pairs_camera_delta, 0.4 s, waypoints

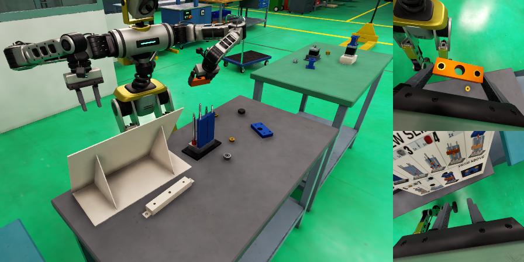R -368 -89 887, 8 89 45, -81 32 -49, 40. L 20 -257 1270, -28 33 90, 90 -24 37, 108. Base. Camera 703, 0 -84 -55

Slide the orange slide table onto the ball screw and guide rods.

R: position x=+0 y=+0 z=+0 rotation rx=+0.0 ry=+0.0 rz=-0.1 | L: position x=-2 y=+7 z=-41 rotation rx=-0.1 ry=+16.5 rz=+10.9 grip=-10
